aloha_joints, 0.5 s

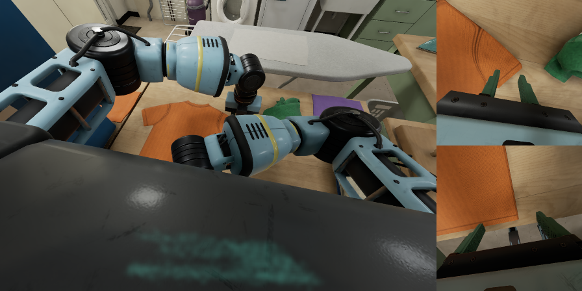R joints 95 -3 -95 114 71 -94 118, 251 80 859, 0 0 -100, -1 -100 0, 110. L joints 111 9 -104 79 90 -76 70, 514 0 858, 0 0 -100, -1 -100 0, 40. Torso joints 431. Base. Head 11 63. Camera 163 13 1320, 45 9 -89, 20 -98 0
[1.942, 0.150, -1.809, 1.383, 1.574, -1.318, 1.229, 0.36, 1.665, -0.052, -1.666, 1.997, 1.245, -1.636, 2.060, 1.00, 0.431, 0.000, 0.000, 0.000, 0.201, 1.098]

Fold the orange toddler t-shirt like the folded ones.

[1.931, 0.147, -1.813, 1.376, 1.565, -1.310, 1.228, 0.36, 1.654, -0.051, -1.681, 1.995, 1.230, -1.627, 2.061, 0.62, 0.430, 0.000, 0.000, 0.000, 0.203, 1.098]
